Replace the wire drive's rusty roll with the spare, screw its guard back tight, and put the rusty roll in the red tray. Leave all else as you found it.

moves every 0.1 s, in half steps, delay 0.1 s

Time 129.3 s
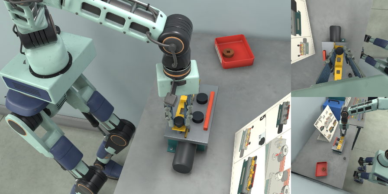C548 R504683392500600500401500516028e425585416

R498498501499608498500
R498498501499608498500e510490522
R498498501500608500500
R498498501499608498500
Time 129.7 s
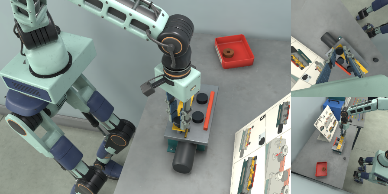C548 R504684392500600500444500583028e427583421

R498498501499608498500
R498498501500608500500
R498498501498610501500
R498498501498608501500
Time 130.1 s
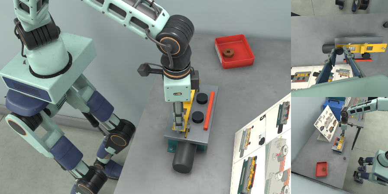C548 R504684392500600500524500597028e430581427

R498498501500606500500
R498498501500606500500
R498498501500608500500e510496513
R498498501500606500500
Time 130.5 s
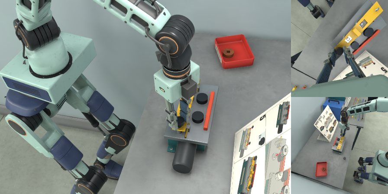C548 R504684392500600500587500549028e433580431

R498498501500606500500
R498498501500608500500
R498498501500608500500
R497498499500606500500
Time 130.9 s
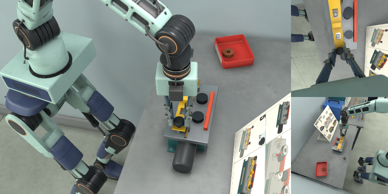C548 R504684392500600500595500470028e435579435

R497498499500608500500
R497498499500608500500
R497498499500610500500e507500512
R497498499500606500500
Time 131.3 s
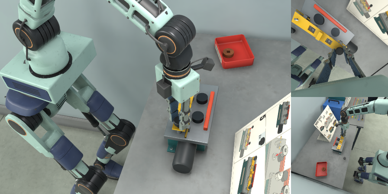C548 R504684392500600500543500410028e438579438

R497498499500608500500
R497498499500606500500
R497498499500602500500
R497498499500562500500
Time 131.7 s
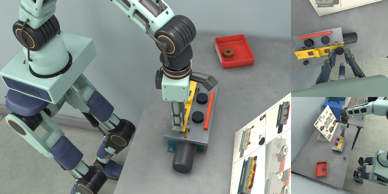C548 R504684392500600500464500407028e441579442

R497498499500520500500
hold
hold
R497498499500498500514
